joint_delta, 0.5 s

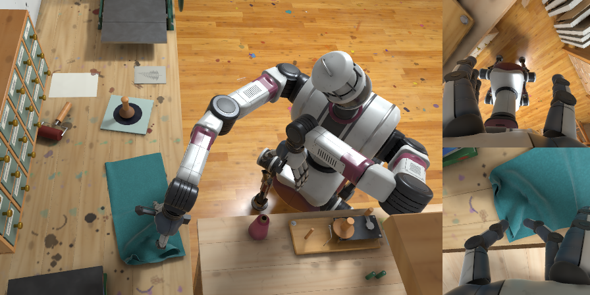R joints 138 12 81 37 90 86 -15, 886 -208 85, 24 -14 -96, -76 -64 -10, 24, tips 0 -22 145, 23 101 131, 0 20 146, -23 101 130. L joints 157 9 87 113 120 80 11, 458 -50 106, 0 0 -100, 0 -100 0, 126, tips 0 76 145, 23 -74 147, 0 -74 147, -23 -74 147. Torso joints 27. Camera 1161 106 1189, -48 -28 -83, -62 78 10

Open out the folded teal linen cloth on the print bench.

R504476518471561623792501t500500500i500502498m500500500r500502499
